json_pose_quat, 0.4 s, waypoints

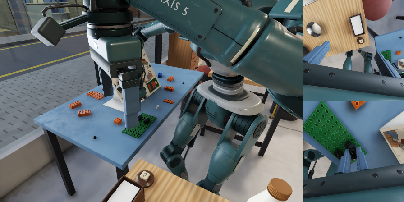R 266 -279 75, 0 0 -100, 6 -100 0, 14. L 512 169 410, 0 0 -100, 0 -100 0, 110. Base. Camera 598 439 575, -44 -75 -50, -87 50 0
{"right": {"position": [0.266, -0.279, 0.075], "rotation": [0.001, 1.000, 0.029, 0.000], "gripper": 0.014}, "left": {"position": [0.512, 0.169, 0.410], "rotation": [0.000, -1.000, 0.000, 0.000], "gripper": 0.110}, "base": [0.000, 0.000, 0.000]}

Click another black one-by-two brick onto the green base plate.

{"right": {"position": [0.325, -0.235, 0.073], "rotation": [0.000, 0.981, 0.196, 0.003], "gripper": 0.000}, "left": {"position": [0.512, 0.168, 0.410]}}
